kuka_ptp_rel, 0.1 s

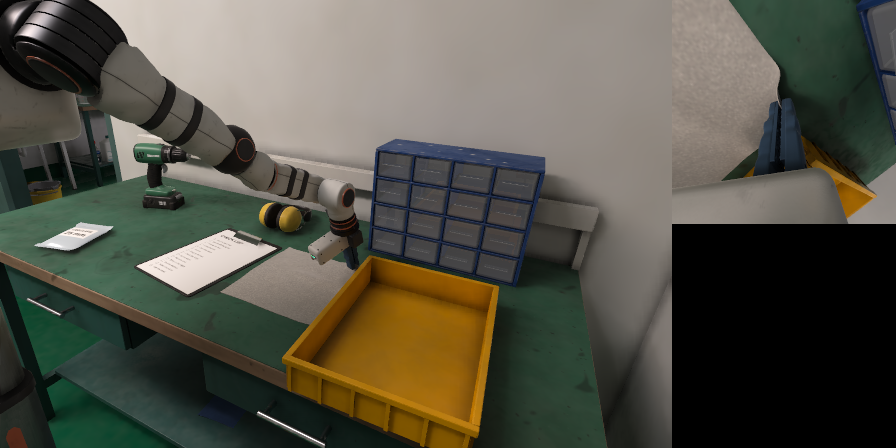R joints 46 13 20 8 -48 102, 549 -365 851, 31 -10 -95, 86 -39 32, 2. Torso joints 914. Camera -260 -701 1329, 83 40 -39, 45 -89 4

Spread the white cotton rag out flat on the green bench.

PTP_REL {A1 -0.22, A2 0.01, A3 0.42, A4 0.02, A5 -0.21, A6 0.05}
GRIP(28.2)
